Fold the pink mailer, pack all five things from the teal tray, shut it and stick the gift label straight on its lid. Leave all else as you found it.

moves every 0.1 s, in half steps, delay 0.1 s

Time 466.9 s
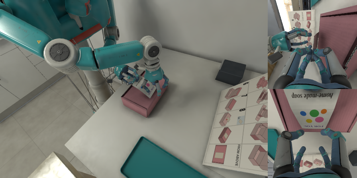C550 R515617348512599492597490520062t500462623i538500623m500537623r463500623e438555337 L492616364582526449447569450000t500507619i506500619m500494619r493500619e452599463

Lt499488492i474499476m498527475r527498475
Lt499488492i474498476m498527475r527498475
R500500500 L499500501496498501500t499488493i474498476m498527475r527498475
R499502501 L497504503494498503500t499489493i474498476m498527475r527498475
R499504501 L496506504493498504500t499489493i474498476m498527475r527498475
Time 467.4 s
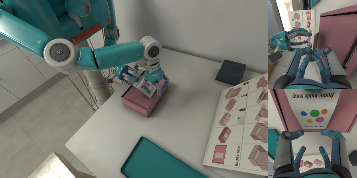C550 R515617348512599492597490520062t500462623i538500623m500537623r463500623e438555337 L492617364582525449447567448000t500507619i506500619m500494619r493500619e451599463

R497504503 L497506503t499489493i474498476m498528475r527498475
R497504503 L497506503t499489493i474498476m498527475r527498475
R499504501 L496506501499500501500t499489493i474498476m498527475r527498475
R497504500 L496508501t499489493i475500479m498527475r527498475
R496504501 L494506503t499489493m498527475r527498475
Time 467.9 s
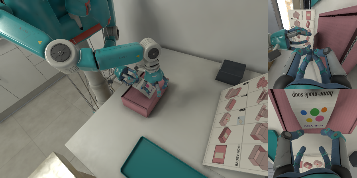C550 R515619349512599492597490520062t500462623i538500623m500537623r463500623e438556338 L491619364582525449446565446000t500507619i506500619m500494619r493500619e451599464

R499502501 L494506503t499489492i475500478m498528474r527498474
R499502501 L496506504t499489492m498528474r527497474
R499500501 L496506504t499489492m498528474r528497474
R497502503 L496508504t499489493m498528474r528497474
R497502503 L496508504t499489493m498528474r528497474
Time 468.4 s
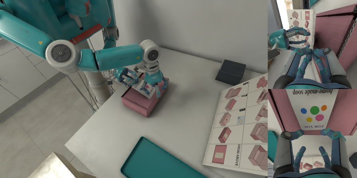C550 R514621349512599492597490520062t500462623i538500623m500537623r463500623e438557338 L490622365582526449446564446000t500507619i506500619m500494619r493500619e451599464

R498504504 L496506504t499489493m498528474r528497474
R499506501 L496506501t499489493m498528474r528497474
R499506501 L497506500t499489493m498528474r528497474
R499506501 L497504500t499489493m498528474r528497474
Lt499489493m498528474r528497474
